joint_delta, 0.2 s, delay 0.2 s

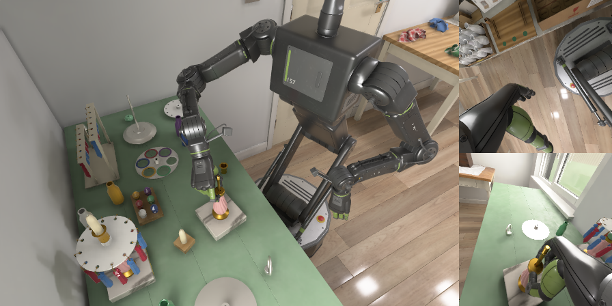R joints 63 28 -69 90 73 -55 23, 503 14 911, -24 29 -93, 78 63 -1, 16, tips 17 25 107, 17 66 108, 6 45 63, -10 43 56, -22 42 51. L joints -32 31 -14 125 15 -102 33, 84 268 698, -78 7 -62, -62 -19 76, 96, tips 15 12 123, 21 -106 124, 4 -106 125, -13 -107 122, -28 -104 102. Torso joints 431. Base. Camera 830 400 1630, -48 -49 -73, -71 70 -1

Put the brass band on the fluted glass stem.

R500499499500499500501506t500495500i499504500m500500500r500500500l500500500 B500500500
